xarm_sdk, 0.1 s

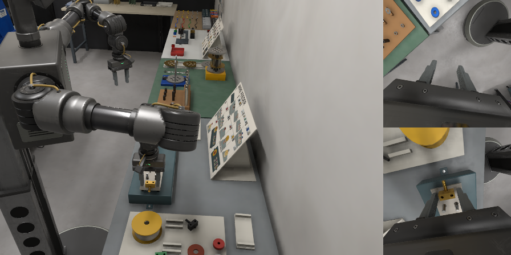R 362 -233 937, 0 0 -100, -94 34 0, 47. L 360 400 1063, 0 0 -100, -94 -34 0, 50. Camera 212 -1030 1705, 30 78 -54, 94 -33 4
right.set_servo_cartesian([362.3, -232.9, 936.6, 179.9, 0.0, -110.0])
right.set_gripper_position(360)
left.set_servo_cartesian([359.7, 400.5, 1063.2, 179.9, 0.0, -70.0])
left.set_gripper_position(388)

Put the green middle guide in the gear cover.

right.set_servo_cartesian([362.4, -232.9, 941.5, 179.9, 0.0, -110.0])
